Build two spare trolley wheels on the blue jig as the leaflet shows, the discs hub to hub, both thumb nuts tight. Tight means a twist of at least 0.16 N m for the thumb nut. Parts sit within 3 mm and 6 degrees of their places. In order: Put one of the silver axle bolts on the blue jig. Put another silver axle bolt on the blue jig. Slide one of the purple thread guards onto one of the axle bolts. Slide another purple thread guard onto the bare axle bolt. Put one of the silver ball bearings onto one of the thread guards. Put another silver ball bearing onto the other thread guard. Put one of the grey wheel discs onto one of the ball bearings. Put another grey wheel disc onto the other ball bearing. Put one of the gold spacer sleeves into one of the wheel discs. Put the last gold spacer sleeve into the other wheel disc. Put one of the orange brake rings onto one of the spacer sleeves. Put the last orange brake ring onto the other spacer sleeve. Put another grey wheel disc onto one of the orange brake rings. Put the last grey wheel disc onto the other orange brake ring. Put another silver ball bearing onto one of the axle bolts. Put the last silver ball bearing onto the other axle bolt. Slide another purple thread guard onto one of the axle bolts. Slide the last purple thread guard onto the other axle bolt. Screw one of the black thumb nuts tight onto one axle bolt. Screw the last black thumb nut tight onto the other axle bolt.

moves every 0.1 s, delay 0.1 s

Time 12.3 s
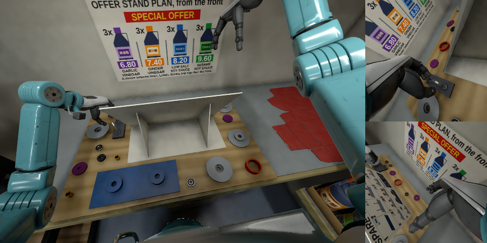C549 R536543370490593465452526584096t515488623i521606624m504606625e574536315 L423604344500600499465499406033t515478624i524429625m506429625e408595263

hold
L503509499
L506517498501500500500
L506521498
L504520498
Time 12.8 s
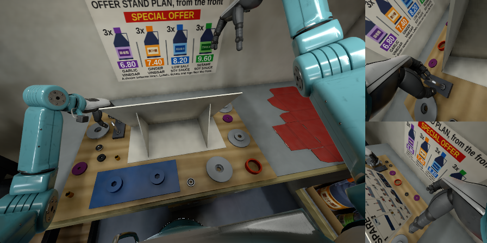C549 R536543370490593465452526584096t515488623i521606624m504606625e574536315 L424607343500600500465500406036t515479625i524428625m506428625e409597261

L502516499
L500511500
hold
hold
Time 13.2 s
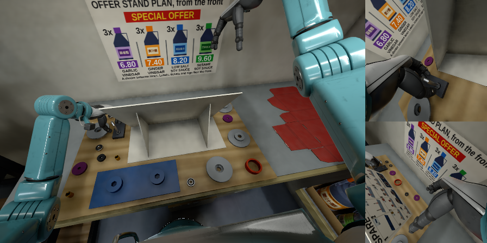C549 R536543370490593465452526584096t515488623i521606624m504606625e574536315 L425614343500600500465500406036t515479625i524428625m506428625e410599258

L500500500
Lt500494500i500504500m500505500
hold
Lt500494500i500504500m500505500
Lt500494500i500504500m500505500
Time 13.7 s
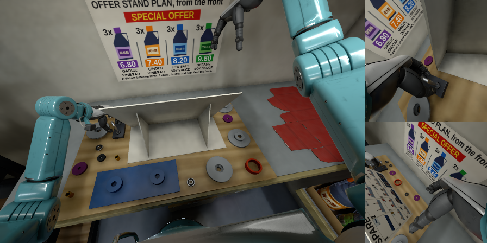C549 R536543370490593465452526584096t515488623i521606624m504606625e574536315 L425614343500600500465500406029t515475625i524430625m506431625e410599258

Lt500495500i500504500m500505500
Lt500495500i500504500m500505500
Lt500495500i500504500m500505500
Lt500495500i500504500m500505500
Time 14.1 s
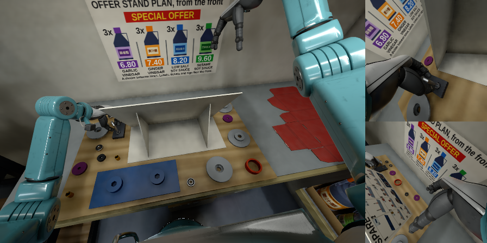C549 R536543370490593465452526584096t515488623i521606624m504606625e574536315 L425614343500600500465500406018t515469625i524435625m506437625e410599258

Lt500495500i500504500m500505500
Lt500495500i500504500m500505500
Lt500494500i500504500m500505500
Lt500494500i500504500m500505500
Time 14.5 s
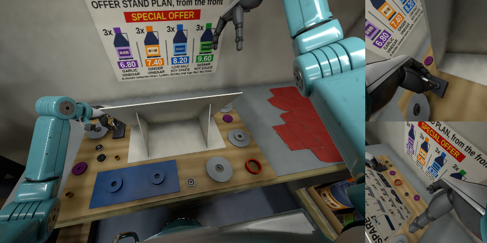C549 R536543370490593465452526584096t515488623i521606624m504606625e574536315 L425614343500600500465500406007t515463625i524440625m506443625e410599258

Lt500499499i500505500m500505499
Lt500495498i500501499m500501499
Lt500491497i499502499m500501499
Lt501486495i499503498m500502498
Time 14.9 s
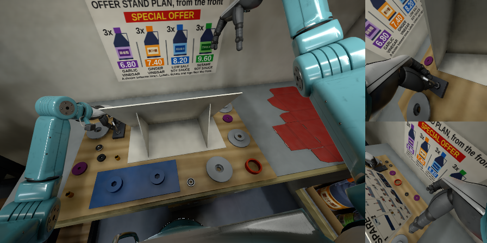C549 R536543370490593465452526584096t515488623i521606624m504606625e574536315 L425614343500600500465500406002t515462625i524443626m506447625e410599258

Lt501488496i499505498m500504498
Li499507498
Lt501495499i498506498m500501500
Li498507498
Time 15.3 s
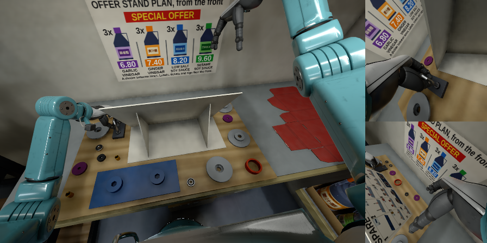C549 R536543370490593465452526584096t515488623i521606624m504606625e574536315 L425614343500600500465500406000t515457624i524440625m506449624e410599258

hold
L500498500t502494498
L500494500
L500491500
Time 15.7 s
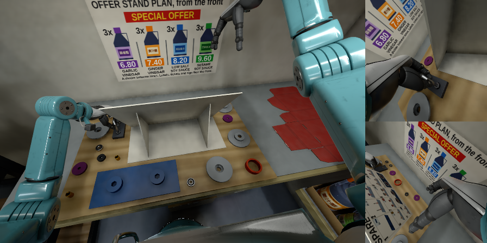C549 R536543370490593465452526584096t515488623i521606624m504606625e574536315 L425614343500600500465500406000t515458624i524441626m506449624e410599258

L500489500
L500487500
L500486500t502493498
L500489500t502492497i499508497
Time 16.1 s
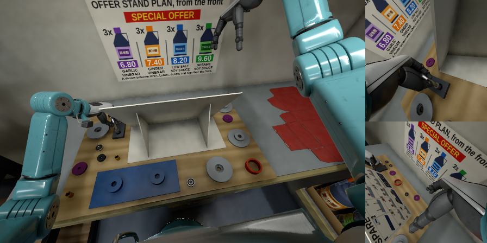C549 R536543370490593465452526584096t515488623i521606624m504606625e574536315 L425610343500600500465500406000t515458624i524441626m506449624e410598260

L500494500t502491497i498508497
hold
hold
Lt503492497
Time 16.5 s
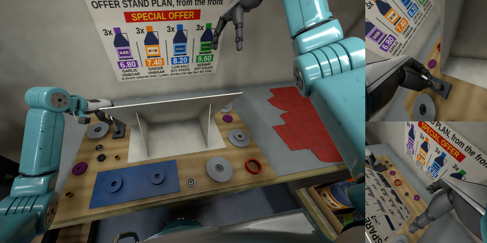C549 R536543370490593465452526584096t515488623i521606624m504606625e574536315 L425607343500600500465500406000t515457624i524441625m506449624e409597261

L501498496500502500500
L503495489500505499500
L504492478500509499500
L505490468500513499500e494506486
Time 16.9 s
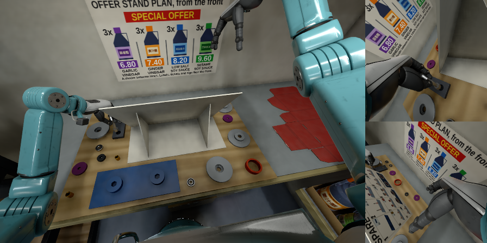C549 R536543370490593465452526584096t515488623i521606624m504606625e574536315 L426606340501600500461501408000t515457624i524441625m506449624e408597259

L504491462500515498500
L504494460500516498500
L503497459499516498500e480500474
L504500459499517498500e476497471
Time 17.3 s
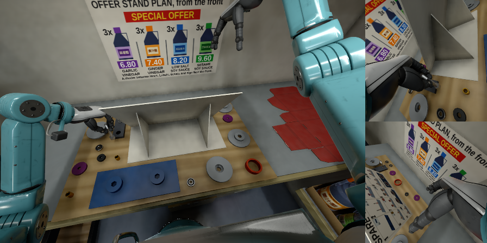C549 R536543370490593465452526584096t515488623i521606624m504606625e574536315 L428602326503600501444502417000t515457624i524441625m506449624e405600253

L506503459499517498500e475495469
L509505460499516498500e481497470
L511505461499516498500e490501473
L512505461499516498500e494501475
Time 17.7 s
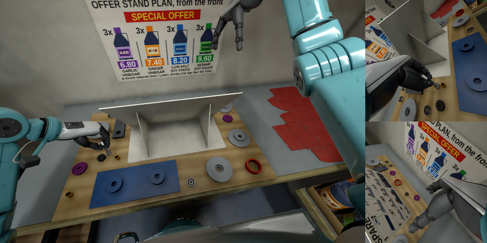C549 R536543370490593465452526584096t515488623i521606624m504606625e574536315 L431603309505600500426503433000t515457624i524441625m506449624e396598240

L514505462499516498500e488495474
L515505462498517498500e488494476
L514505467498515498500e494497482
L511503477499510498500
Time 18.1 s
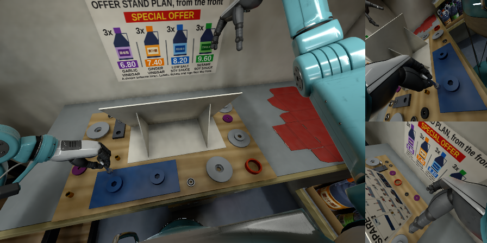C549 R536543370490593465452526584096t515488623i521606624m504606625e574536315 L436605293507600498412505452000t515457624i524441625m506449624e392597229

L507501487499506499500
L503500495
hold
L500500500
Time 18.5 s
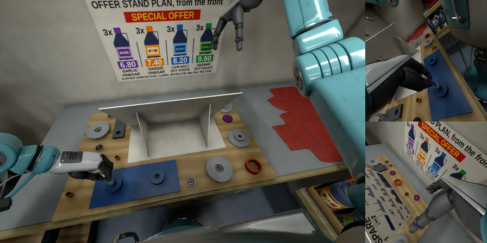C549 R536543370490593465452526584096t515488623i521606624m504606625e574536315 L439606286508600496408505461000t515457624i524441625m506449624e391597226

hold
hold
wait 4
L500503501500500499500
L499506502499501499500
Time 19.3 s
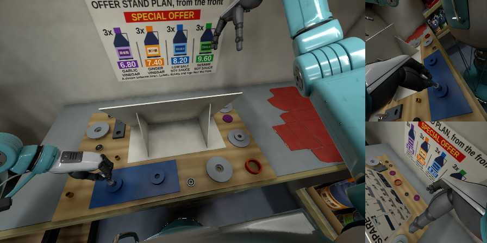C549 R536543370490593465452526584096t515488623i521606624m504606625e574536315 L439606286508600495408505461000t515457624i524441625m506449624e391597226

L499507502499504500500
L500506501500508500500
L500505500500508500500
L500504500500506500500
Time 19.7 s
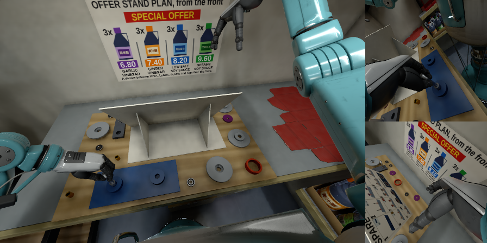C549 R536543370490593465452526584096t515488623i521606624m504606625e574536315 L439609286508599494405506468000t515457624i524441625m506449624e392598226

L500503500500500500500i499509497m500499501
L500502500500494500500
L500501499500490500500
L500501499500489500500
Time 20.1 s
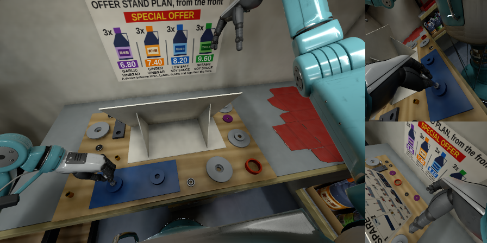C549 R536543370490593465452526584096t515488623i521606624m504606625e574536315 L439610286508599494406506466000t515457624i525441625m506448625e392598226

L500501499500488500500
L500501500500490500500
L500501500500500500500
L500502500500509500500
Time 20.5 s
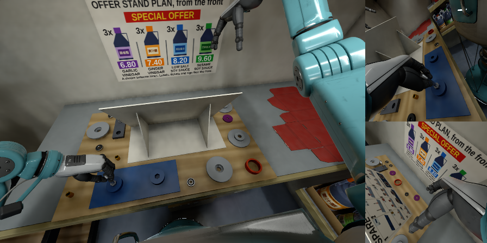C549 R536543370490593465452526584096t515488623i521606624m504606625e574536315 L439611286509599495412506453000t515457624i525441625m506448625e393599221

L500501501500509500500
Lt504493498
hold
hold
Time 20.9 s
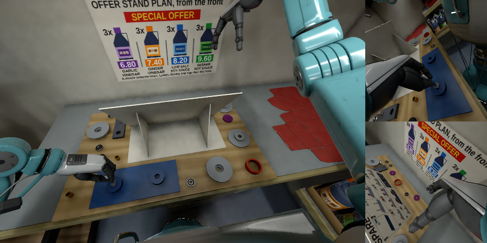C549 R536543370490593465452526584096t515488623i521606624m504606625e574536315 L439611286508599494408506461000t516457624i525441625m506448625e392598223

L500504500t501496499i499504499
L500507500t499500500i500501500
Lt499501500i500499500m500499500
L500502500t500502500i500499500m500498500
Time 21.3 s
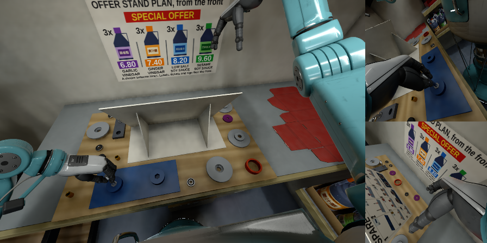C549 R536543370490593465452526584096t515488623i521606624m504606625e574536315 L439613286509599494408506461000t516458624i525440626m506448625e392598223

L500500500t500502499i500498499m500497500
L500498500t500503499i500497499m500496500
L500493500t500510500i500491499m500487500e501501504
L500487500t500515500i499487500m500484500
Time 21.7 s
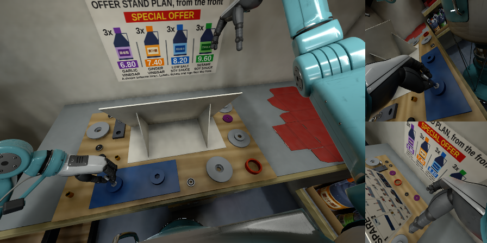C549 R536543370490593465452526584096t515488623i521606624m504606625e574536315 L439613286508599494408506461005t515461624i525437625m506445625e392598223

L500480500t500518501i499486501m500483501
L500475500i499492500
L500475500i499498500m500495500
L500479500i500502500e490490512
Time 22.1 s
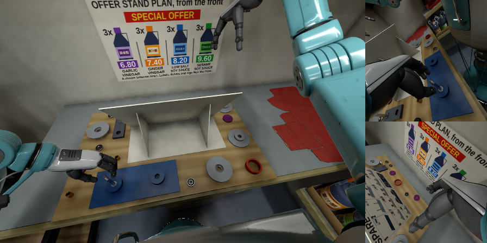C549 R536543370490593465452526584096t515488623i521606624m504606625e574536315 L439604286508600495408506461039t515479624i524423625m506427626e391597227

L500488500e492492506
L500496500
Li500501500
hold
L499499502500499500500
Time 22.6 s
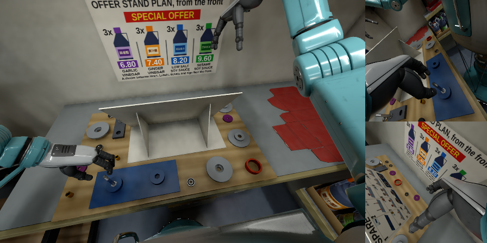C549 R536543370490593465452526584096t515488623i521606624m504606625e574536315 L439599286508599495408506461040t515480625i524426625m506426625e388594230

L493497511500496500500
L486496522501492501500i500501500
L480494534501488501500
L478493543501486502500t500499500
